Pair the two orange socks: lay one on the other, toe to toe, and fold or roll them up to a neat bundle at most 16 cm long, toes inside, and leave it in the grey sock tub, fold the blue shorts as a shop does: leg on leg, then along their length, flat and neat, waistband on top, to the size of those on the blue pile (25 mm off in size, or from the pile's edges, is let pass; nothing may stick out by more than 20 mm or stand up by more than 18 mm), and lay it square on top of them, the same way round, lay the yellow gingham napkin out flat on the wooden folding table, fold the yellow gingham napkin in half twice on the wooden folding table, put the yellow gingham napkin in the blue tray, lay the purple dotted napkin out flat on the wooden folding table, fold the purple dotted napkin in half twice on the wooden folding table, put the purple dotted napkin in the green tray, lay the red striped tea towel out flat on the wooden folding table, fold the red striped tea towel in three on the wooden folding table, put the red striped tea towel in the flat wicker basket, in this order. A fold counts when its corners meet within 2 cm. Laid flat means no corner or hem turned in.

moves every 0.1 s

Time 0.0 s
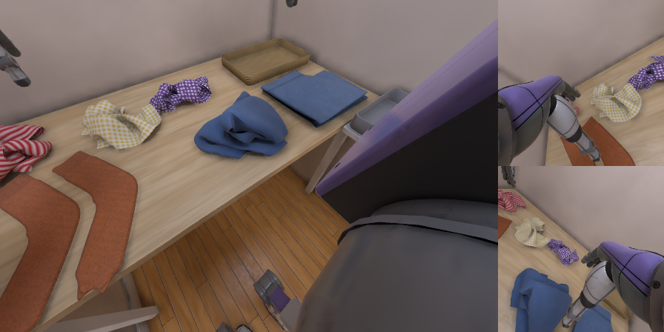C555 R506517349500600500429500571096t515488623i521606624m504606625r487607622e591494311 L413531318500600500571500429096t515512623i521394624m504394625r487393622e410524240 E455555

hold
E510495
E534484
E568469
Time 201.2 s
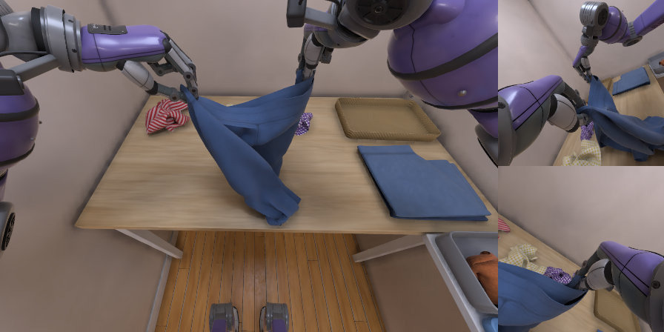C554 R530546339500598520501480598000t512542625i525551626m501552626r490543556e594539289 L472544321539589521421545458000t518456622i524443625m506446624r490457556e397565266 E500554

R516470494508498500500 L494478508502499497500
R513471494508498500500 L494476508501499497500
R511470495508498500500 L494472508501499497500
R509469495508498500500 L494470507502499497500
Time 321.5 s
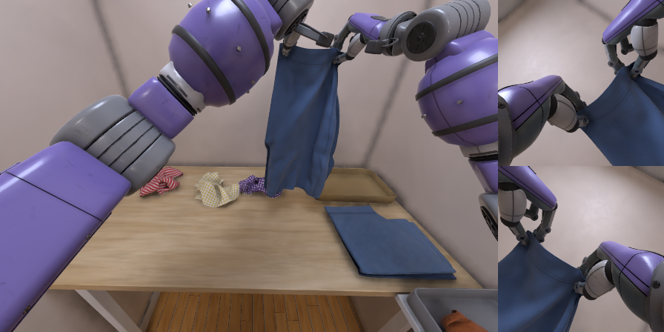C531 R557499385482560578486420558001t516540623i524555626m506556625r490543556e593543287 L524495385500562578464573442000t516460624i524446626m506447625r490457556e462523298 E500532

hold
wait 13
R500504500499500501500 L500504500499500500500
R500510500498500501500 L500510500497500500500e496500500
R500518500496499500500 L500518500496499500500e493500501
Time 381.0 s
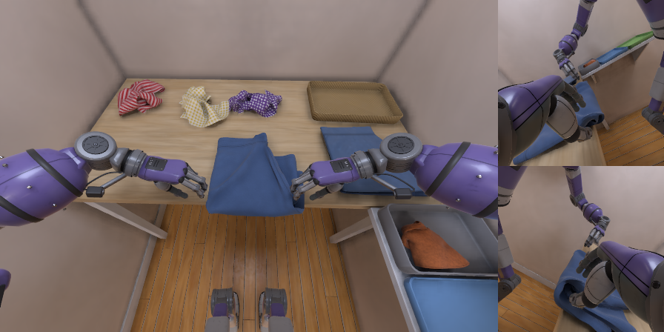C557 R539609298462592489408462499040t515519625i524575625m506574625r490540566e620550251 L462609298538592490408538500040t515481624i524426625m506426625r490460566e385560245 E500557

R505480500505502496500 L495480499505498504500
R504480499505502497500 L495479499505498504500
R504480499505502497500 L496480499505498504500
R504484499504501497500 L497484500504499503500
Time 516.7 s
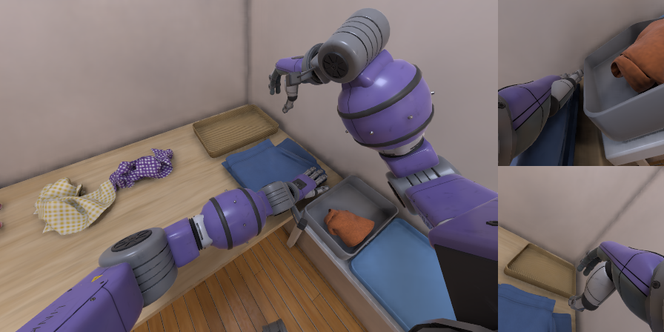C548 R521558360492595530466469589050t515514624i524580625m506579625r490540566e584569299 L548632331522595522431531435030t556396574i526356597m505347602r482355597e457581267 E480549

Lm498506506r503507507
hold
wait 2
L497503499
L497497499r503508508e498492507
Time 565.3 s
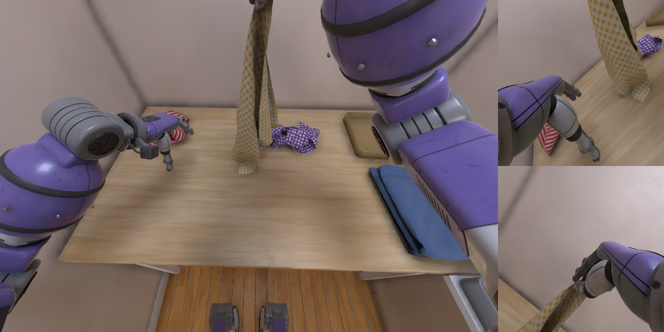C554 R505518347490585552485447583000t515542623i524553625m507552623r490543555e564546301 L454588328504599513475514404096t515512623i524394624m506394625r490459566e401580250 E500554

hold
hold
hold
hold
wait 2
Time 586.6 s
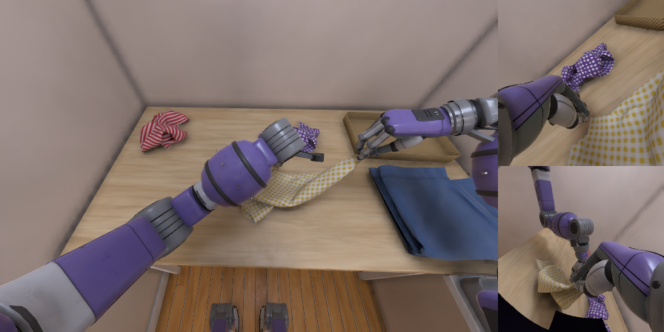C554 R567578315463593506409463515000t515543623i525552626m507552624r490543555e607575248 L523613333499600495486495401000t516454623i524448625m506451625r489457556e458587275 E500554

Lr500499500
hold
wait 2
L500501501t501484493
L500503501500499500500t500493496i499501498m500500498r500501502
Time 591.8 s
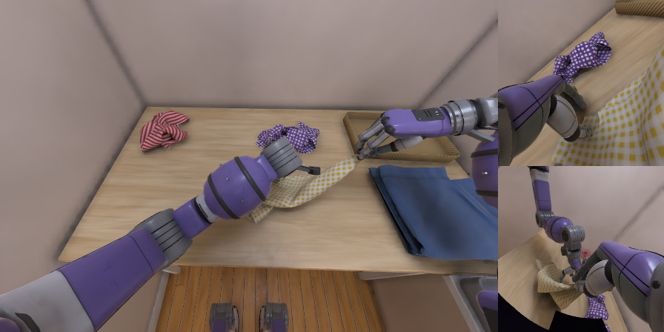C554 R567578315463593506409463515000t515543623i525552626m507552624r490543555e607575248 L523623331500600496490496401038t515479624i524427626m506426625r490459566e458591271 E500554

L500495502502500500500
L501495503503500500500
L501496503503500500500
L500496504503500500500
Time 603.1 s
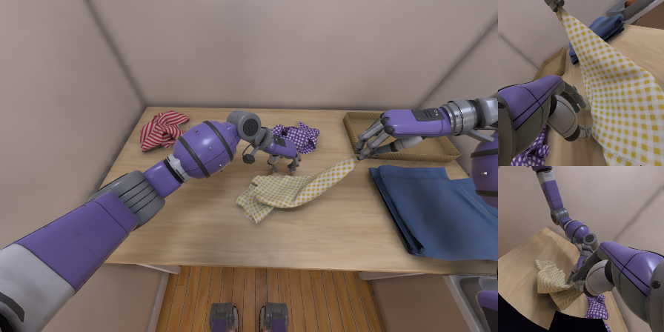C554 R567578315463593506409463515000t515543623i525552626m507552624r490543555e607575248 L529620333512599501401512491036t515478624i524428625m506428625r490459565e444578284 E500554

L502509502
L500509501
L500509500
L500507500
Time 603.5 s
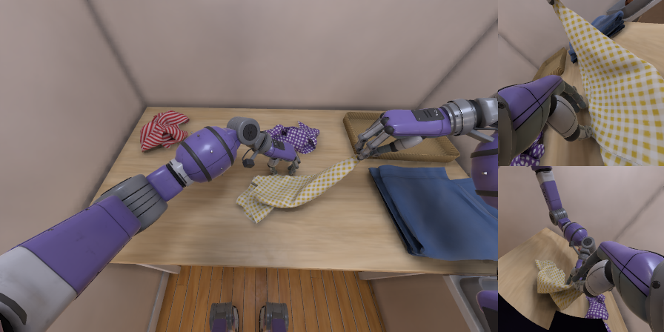C554 R567578315463593506409463515000t515543623i525552626m507552624r490543555e607575248 L529624334513599502401514491036t515478624i524428625m506428625r490459565e445580283 E500554

L500505500
hold
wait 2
Lt499500500
L500504501
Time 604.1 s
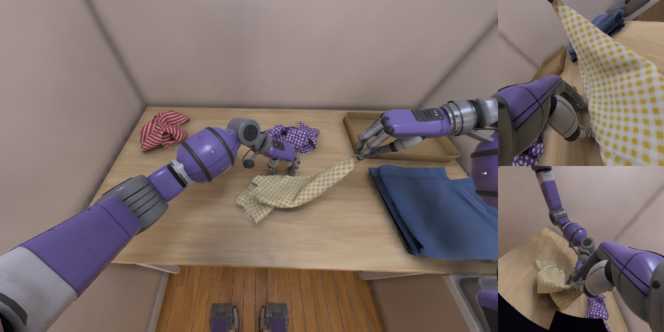C554 R567578315463593506409463515000t515543623i525552626m507552624r490543555e607575248 L529624334513599502401513491035t515478624i524428625m506428625r490459565e446580283 E500554

L500504503
L500503506
L500503508500500499500
L500503510
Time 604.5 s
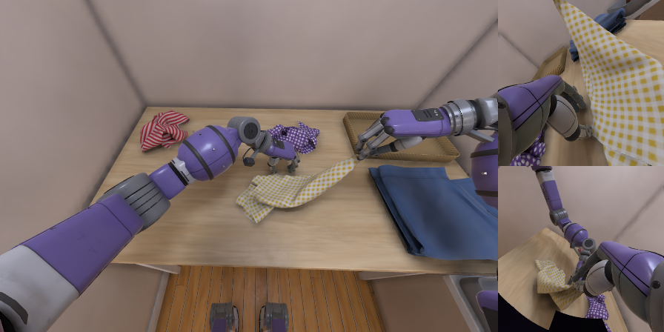C554 R567578315463593506409463515000t515543623i525552626m507552624r490543555e607575248 L529624336513599502401514491035t517477624i524428625m506428625r490459565e447579284 E500554

L499503511t497501501
L499503511
L499503511t496503501
L499503510
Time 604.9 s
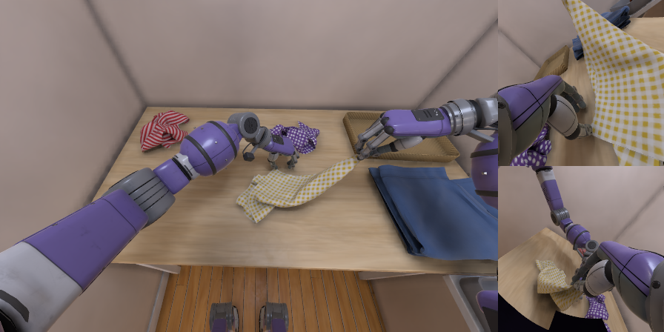C554 R567578315463593506409463515000t515543623i525552626m507552624r490543555e607575248 L529624341514599502401514491033t517476625i524428625m506428625r490459565e450577286 E500554

L499503511t496504500
L499503511t496505500
L499503511
L499503510
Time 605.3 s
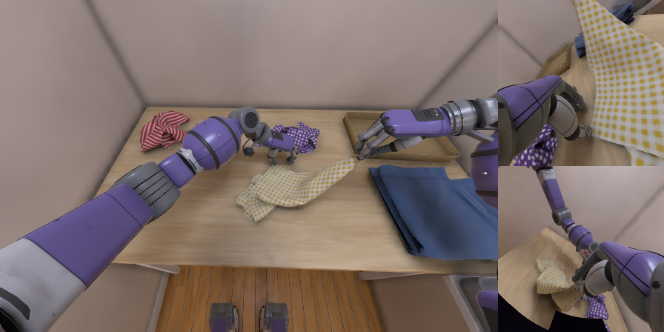C554 R567578315463593506409463515000t515543623i525552626m507552624r490543555e607575248 L529624345514599502401514491035t515477624i524428625m506428625r490459565e453575288 E500554

L499503508t496504500
L499503505
hold
hold
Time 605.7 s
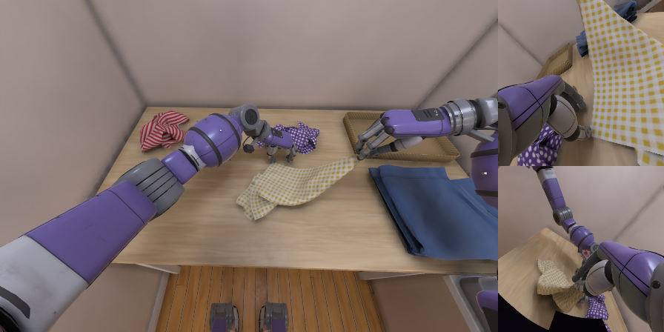C554 R567578315463593506409463515000t515543623i525552626m507552624r490543555e607575248 L529624347514599502401514491036t514479624i524428625m506428625r490459565e454573289 E500554

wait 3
L499501500
L499498499
L500494497500502501500t499502500
L500492495500503501500t501499500
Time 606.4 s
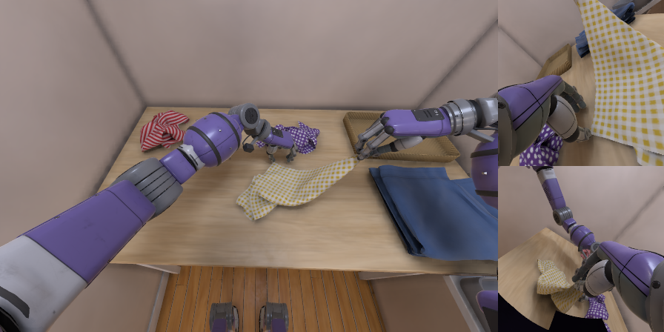C554 R567578315463593506409462515000t515543623i525552626m507552624r490543555e607575248 L529623346513599502401513492038t512481624i524428625m506428625r490459565e454573289 E500554

L499493493500505502500t503498500
L498496492500508503500
L497498490500511505500t502498500
L498499489500512505500
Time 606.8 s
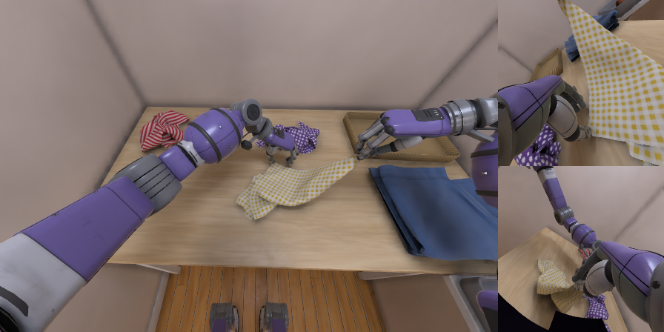C554 R567578315463593506409463515000t515543623i525552626m507552624r490543555e607575248 L528621342508600501400508505036t515479624i524428625m506428625r490459565e453572290 E500554

L498500490500510505500
L498500493499507504500
hold
hold
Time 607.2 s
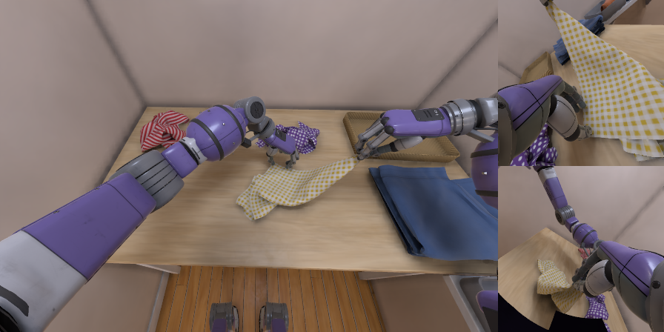C554 R567578315463593506409463515000t515543623i525552626m507552624r490543555e607575248 L527621340503600499401503513035t515478624i524428625m506428625r490459565e455570291 E500554

L500500500500500500500
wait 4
L500502500
L500504500
L500505499
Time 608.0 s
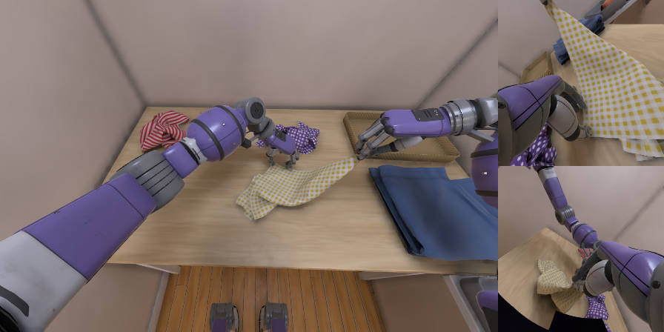C554 R567578315463593506409463515000t515543623i525552626m507552624r490543555e607575248 L527622340503600499401504513035t515478624i524428625m506428625r490459565e455571291 E500554

L500506499
L500507499
L500507499
L500505499
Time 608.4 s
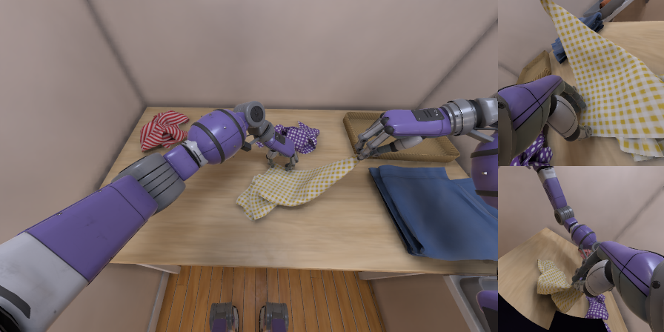C554 R567578315463593506409463515000t515543623i525552626m507552624r490543555e607575248 L527625339503600499401503513035t515478624i524428625m506428625r490459565e455571290 E500554

L500503499
L500502499
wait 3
L501502499t500496500i500503500m500504500
L502502499t500491500i500509500m500510500
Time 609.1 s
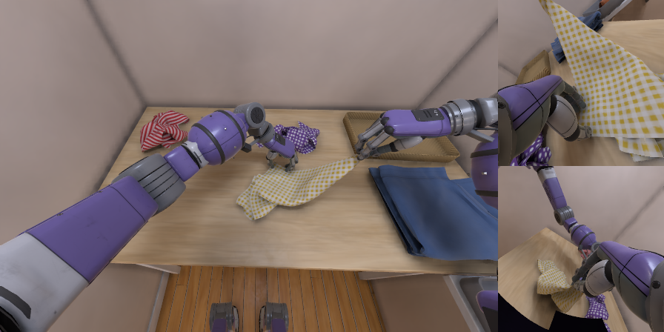C554 R567578315463593506409463515000t515543623i525552626m507552624r490543555e607575248 L527625339503600500401503513035t514478624i524429625m506429625r490459565e455572290 E500554

L503502499t501488500i500511500m500512500
L503502500t501493500i500506500m500501500
L503502499t502486496i499506498m500506497r500500499
L503502499t503474490i498512496m499513494r500500497
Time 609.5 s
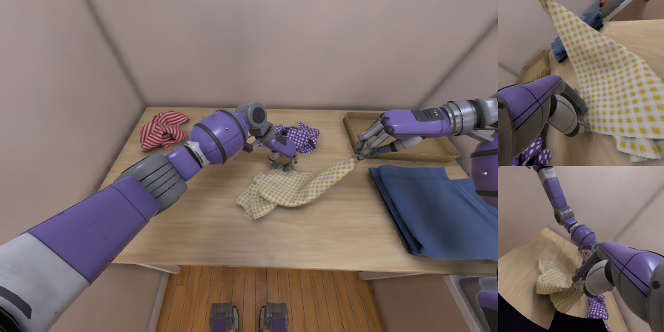C554 R567578315463593506409463515000t515543623i525552626m507552624r490543555e607575248 L528625339503600500401503513014t515467624i523439625m506438625r490459565e456572290 E500554

L503502499t504468485i498515494m499517492
L502500500t503479490m499511495r500500497
Lt502485493m500507498r500500497
Lt498514506i501496502m501493505r500501504
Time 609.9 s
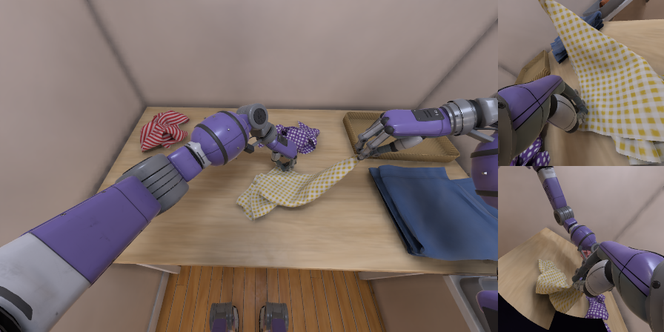C554 R567578315463593506409463515000t515543623i525552626m507552624r490543555e607575248 L529625339503600500401503513000t517451618i523444623m505450620r490459561e457572290 E500554

L501500500t499509504i500498501m501494503
Lt498512505i500498502m500493504r500500504
L500500500
Lt499505502m500498501
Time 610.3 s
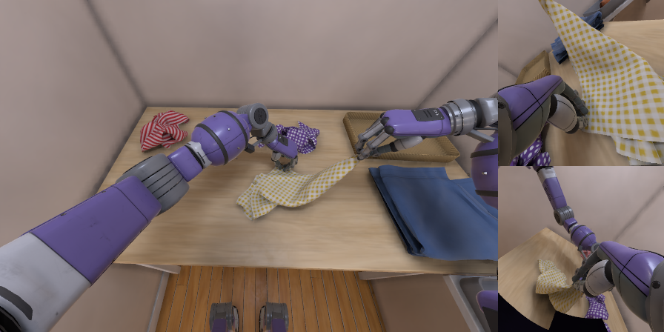C554 R567578315463593506409463515000t515543623i525552626m507552624r490543555e607575248 L529625339504600500401504513004t515461624i523442625m506443625r490460566e457572290 E500554

Lt500504501
Lt500505501i501499501
Li501499500
L499499500t499505501
L499495500t499505501i500499500
L500491500e495496503
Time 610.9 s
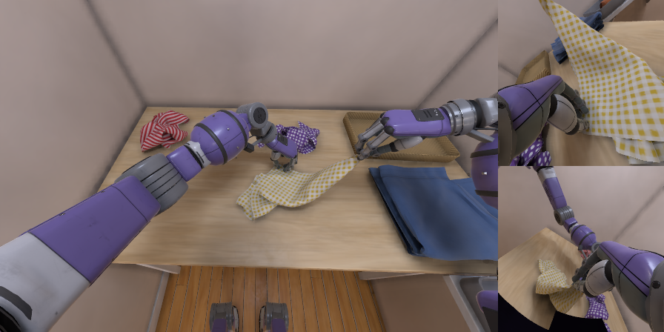C554 R567578315463593506409463515000t515543623i525552626m507552624r490543555e607575248 L529624339503600499401503513011t515467625i524441626m506442625r490460566e456571290 E500554

L501489500t500499500
L500492500t500497500i500501500
L500496500
hold
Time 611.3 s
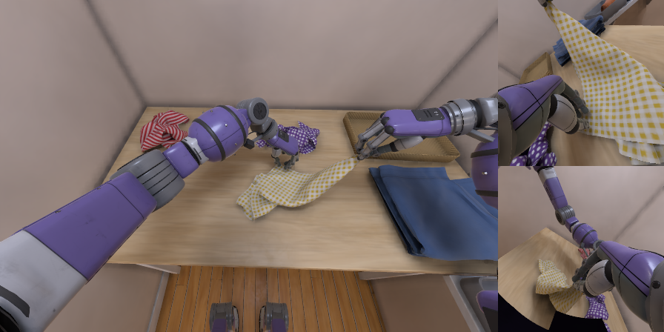C554 R567578315463593506409462515000t515543623i525552626m507552624r490543555e607575248 L529621339503600500401503513009t515465625i524442626m506442625r490460566e455570291 E500554

hold
hold
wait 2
L500499500500497500500t500501500i500499500
L499499500500493500500t500506500i500494500m500494500
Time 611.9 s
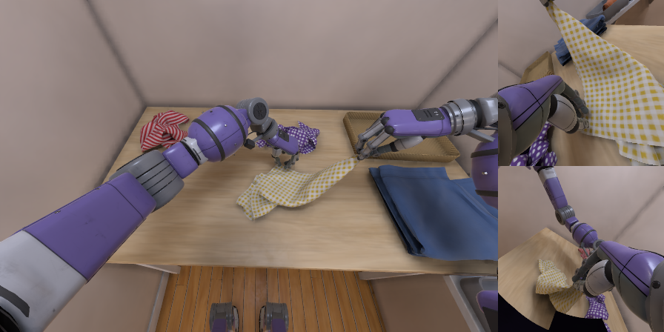C554 R567578315463593506409463515000t515543623i525552626m507552624r490543555e607575248 L529621339503600500401503510009t515465625i524441626m506441625r490460566e455570291 E500554

L498499500500488500500t500512500i500488500m500488500
L499498500500485500500t500516500i500484500m500484500
L499498500500484501500t500517499i500483500m500483500
L499498500500484501500t500517499i500483500m500483500
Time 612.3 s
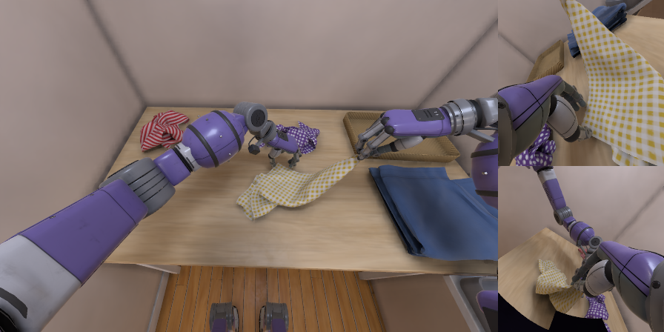C554 R567578315463593506409462515000t515543623i525552626m507552624r490543555e607575248 L529620339502600500401502488048t515484625i524422626m506422625r490460566e450573289 E500554

L498498501500484500500t500514500i500486500m500486500
L498498500500484500500
L498499500500483501500
L499499500500484501500
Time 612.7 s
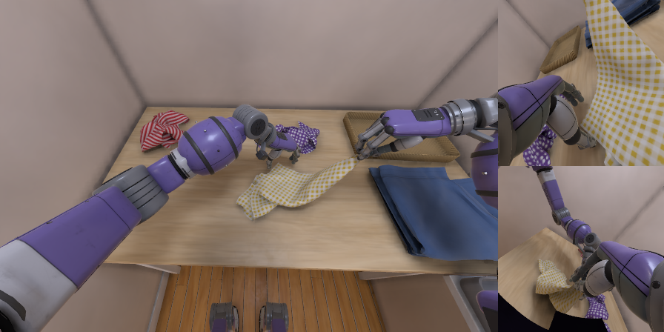C554 R567578315463593506409462515000t515543623i525552626m507552624r490543555e607575248 L528619339502600501407502464070t514495625i524411626m506411625r490460566e446576287 E500554

L499498500500484500500
L499498500499484500500
L498498500499484501500e498503497
L499498500500484501500
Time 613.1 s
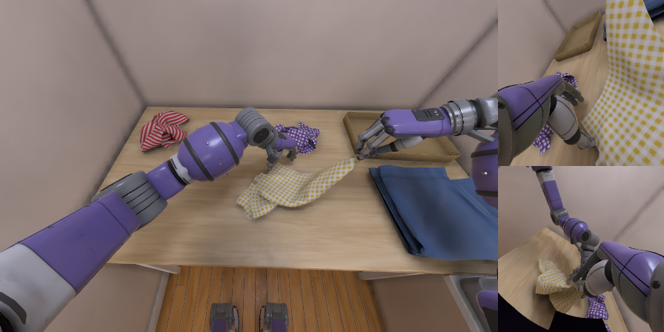C554 R567578315463593506409462515000t515543623i525552626m507552624r490543555e607575248 L527618339501600500418501443070t514495625i524411626m506411625r490460566e445578285 E500554

L499498500500484501500
L499498500500484501500
L499499500500487500500
L499499500500491500500
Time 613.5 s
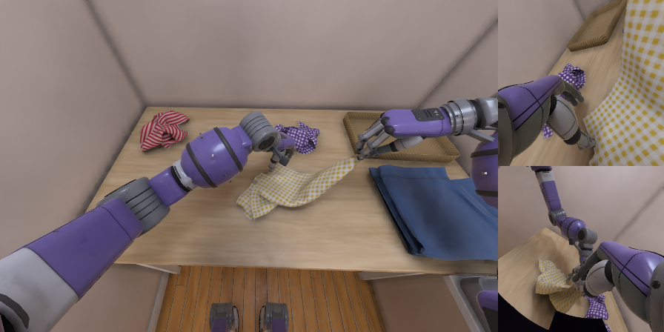C554 R567578315463593506409462515000t515543623i525552626m507552624r490543555e607575248 L526618339501600500432500427070t514495625i524411626m506411625r490460566e446580283 E500554

L499500500500495500500
hold
hold
hold
L500502500
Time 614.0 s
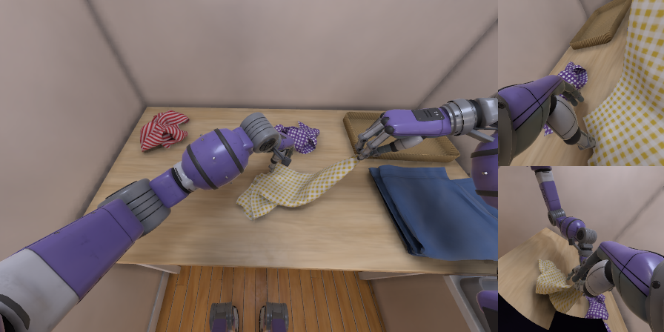C554 R567578315463593506409463515000t515543623i525552626m507552624r490543555e607575248 L526618339500600500434500425070t514495625i524411626m506411625r490460566e447581282 E500554

L500504500
L500507499
L500508499
L500509499
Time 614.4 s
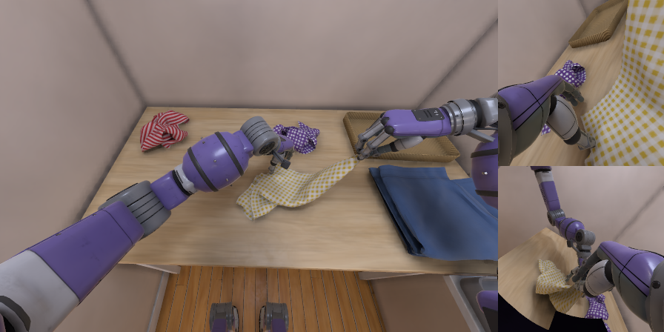C554 R567578315463593506409463515000t515543623i525552626m507552624r490543555e607575248 L526620339500600500434500425070t514495625i524411626m506411625r490460566e447582281 E500554

L500510499
L500510499
L500509500
L500507500
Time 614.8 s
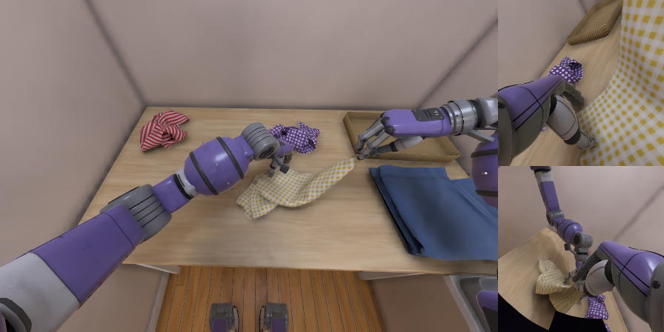C554 R567578315463593506409463515000t515543623i525552626m507552624r490543555e607575248 L526624339500600500434500425070t514495625i524411626m506411625r490460566e447583280 E500554

L499505500
hold
L499502500500500501500
hold
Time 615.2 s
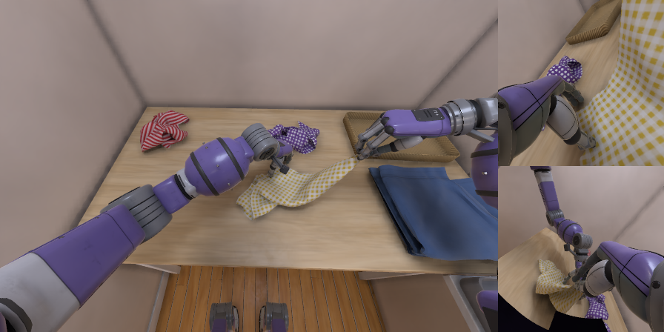C554 R567578315463593506409463515000t515543623i525552626m507552624r490543555e607575248 L526625339500600500433500425070t515495625i524411626m506411625r490460566e447583280 E500554

Lt501500499
hold
Li500499500m500501500
L498501498t500494500i500504499m500506500
L496501496t500489501i500510500m500512500
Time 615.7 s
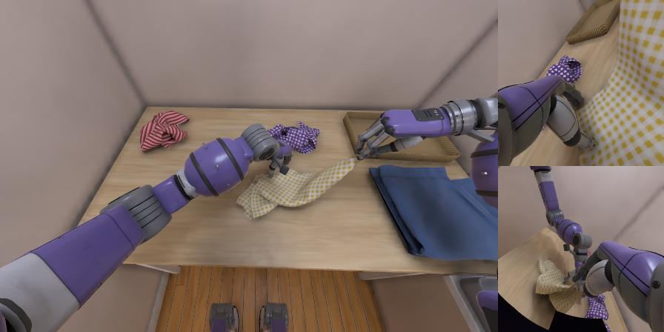C554 R567578315463593506409462515000t515543623i525552626m507552624r490543555e607575248 L526625338499600500433500425064t515493624i524413625m506414625r490460566e447583280 E500554

L494501495t500486501i500511500m500512500
L494502494t500488500i500512500m500512500
L494502494t500490500i500512500m500510500
L494502495t500491500i500506500m500505500
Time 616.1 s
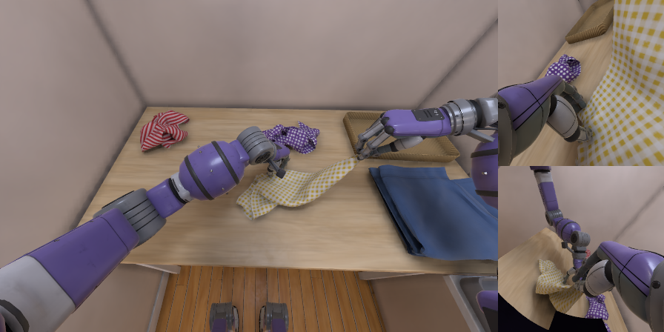C554 R567578315463593506409462515000t515543623i525552626m507552624r490543555e607575248 L523625336500600500433500425036t515480624i524429626m506430625r490460566e444584279 E500554

L496502497t500497500i500505500m500503500
L498503498t500497500
Lt500494499i499505499m500504499
Lt501482496i498510498m500510497r500500497
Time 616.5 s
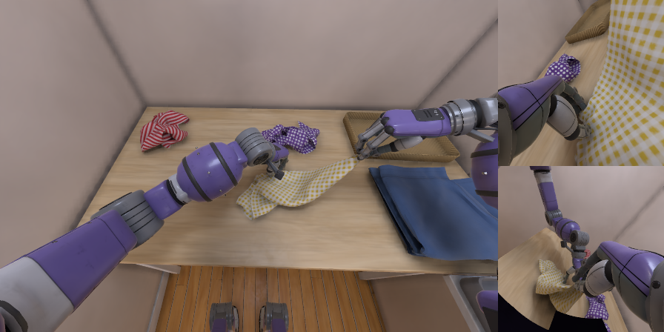C554 R567578315463593506409462515000t515543623i525552626m507552624r490543555e607575248 L523625335500600500433500425026t515474624i524434625m506433625r490460566e443585278 E500554

Lt502477493i498512497m499512496
Lt501486496i499507498m500507498r500500497
Lt500497500i500503500m500503500r500500497
Lt499505503i501500501m500499502
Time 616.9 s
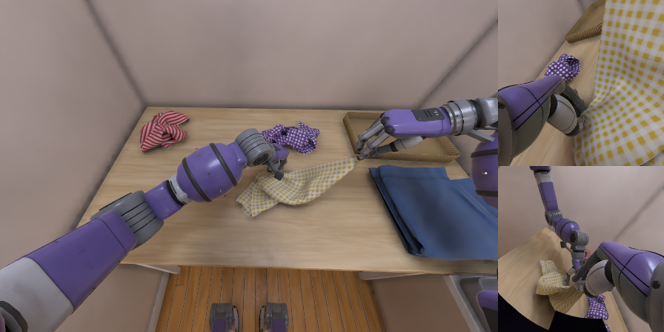C554 R567578315463593506409462515000t515543623i525552626m507552624r490543555e607575248 L523625335500600500434500425002t516459621i522442624m506442623r490460561e443585278 E500554

L500500500t499506502r500500497
Lt500505502m500500501r500499497
Li500500501
Lt500504502m500500501r500499500
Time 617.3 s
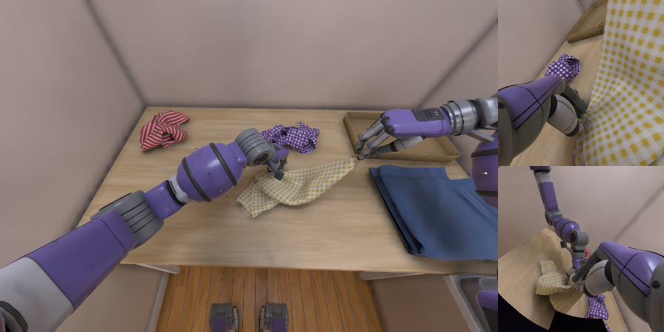C554 R567578315463593506409463515000t515543623i525552626m507552624r490543555e607575248 L523625335500600500434500425007t515464623i523441625m506442624r490459558e443585278 E500554

Lr500500502
Lr500500503
Lm500501500
Lr500500502
Lr500501502
Lr500501502
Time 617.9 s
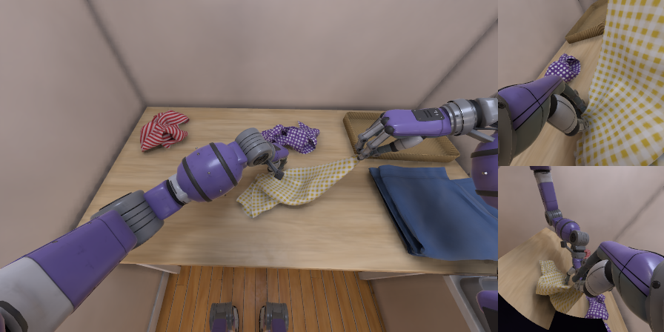C554 R567578315463593506409463515000t515543623i525552626m507552624r490543555e607575248 L523625335500600500434500425008t515465623i523441625m506442625r490459563e443585278 E500554

hold
Lr500500501
Lr500500501
hold
hold
hold
hold
hold
Lr500500501
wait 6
L499500499
L498499498t500498500i500502500m500502500
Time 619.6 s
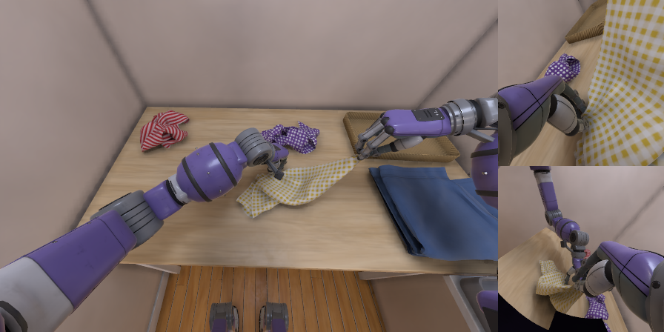C554 R567578315463593506409463515000t515543623i525552626m507552624r490543555e607575248 L523625335500600500433500425009t515466624i523442625m506442625r490460565e443585278 E500554

L498499498t501491497i500506498m500505498r500500498
L499498498t502484494i499509497m500508496r500500497
Lt501484494i499508497m500508496r500500497
L500499500r500500497
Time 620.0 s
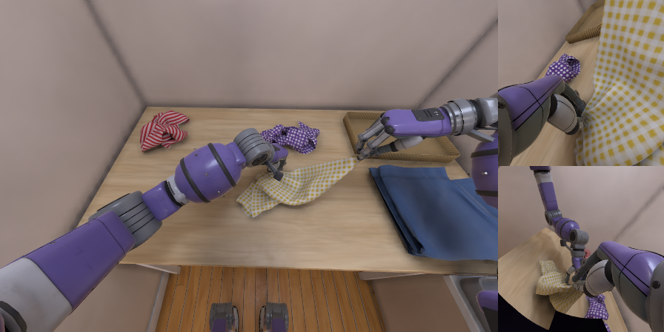C554 R567578315463593506409462515000t515543623i525552626m507552624r490543555e607575248 L522624334500600500434500425000t516460622i524445624m506447623r490460562e442585277 E500554

Lt501487495r500500497
Lt501487495i498508497m499505498
Lr500499497
Lt501487495
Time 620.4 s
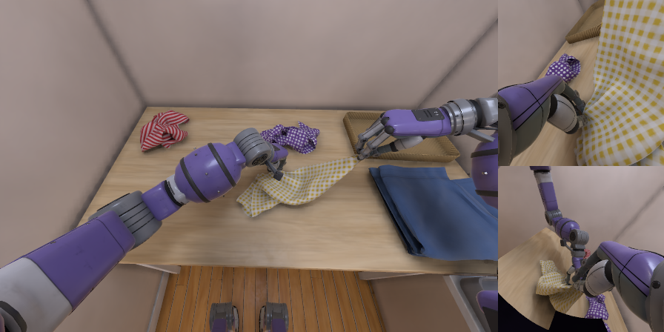C554 R567578315463593506409463515000t515543623i525552626m507552624r490543555e607575248 L522624334500600500434500425000t515458622i523445624m505450622r490459558e442585277 E500554

Li498509497m500503499r500499498
Lr500499498
hold
Lt502487495r500499499
hold
Li499510497m500503499r500499500
hold
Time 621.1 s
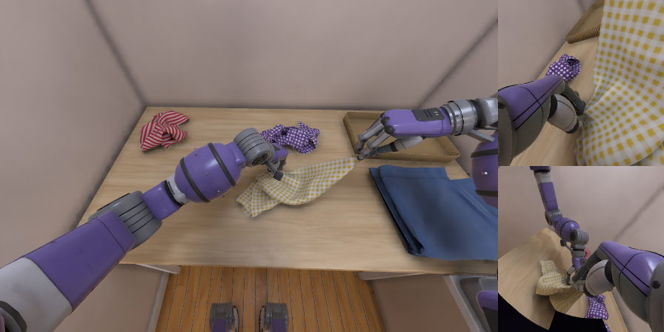C554 R567578315463593506409463515000t515543623i525552626m507552624r490543555e607575248 L522624334500600500434500425000t515458622i524445625m506451622r490457556e442585277 E500554

hold
Lt502486495m500504499
Li497510496
hold
Lt502485494i497511496m499504498
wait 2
L500497500
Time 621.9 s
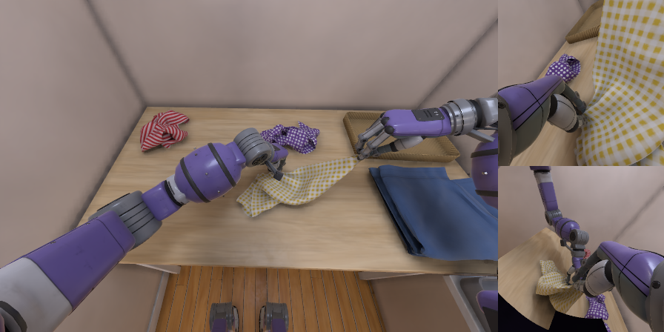C554 R567578315463593506409463515000t515543623i525552626m507552624r490543555e607575248 L522624334500600500434500425000t515458623i524445626m505453623r490457556e442585277 E500554

L500494500
L499490500
L499487499
L500485500
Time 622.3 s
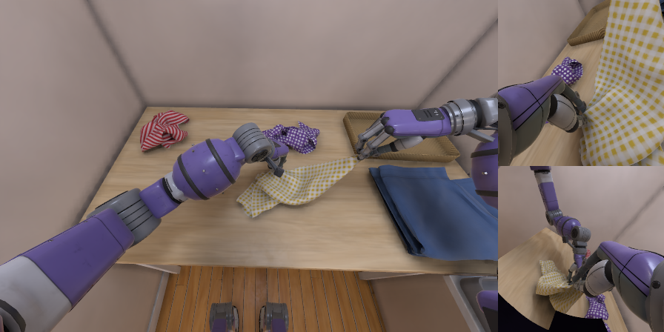C554 R567578315463593506409463515000t515543623i525552626m507552624r490543555e607575248 L522619334500600500434500425000t515458623i524445626m505453623r490457556e442584278 E500554

L500485500
L500485500
L500486500e498493506
L500489500
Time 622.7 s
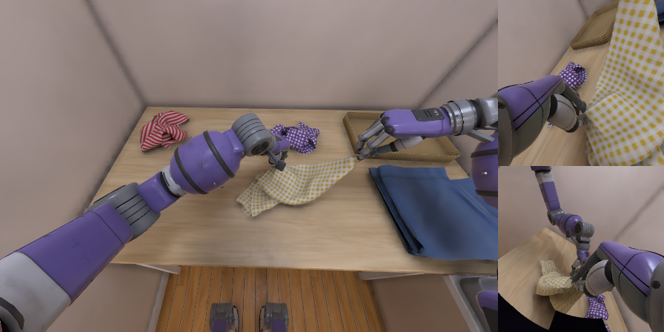C554 R567578315463593506409463515000t515543623i525552626m507552624r490543555e607575248 L522614334500600500434500425000t515458623i524446626m505453623r490457556e441582280 E500554

L500492500
L500496500
hold
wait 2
L501500500
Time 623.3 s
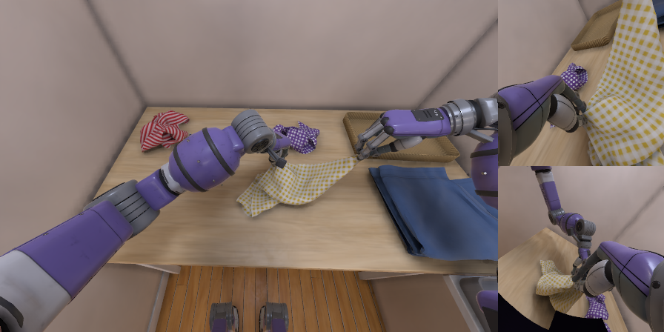C554 R567578315463593506409463515000t515543623i525552626m507552624r490543555e607575248 L522612334500600500434500425000t515458623i524446626m505453623r490457556e441581281 E500554

Le507509493
Le515517485
L500500500e519519482
Le521517482
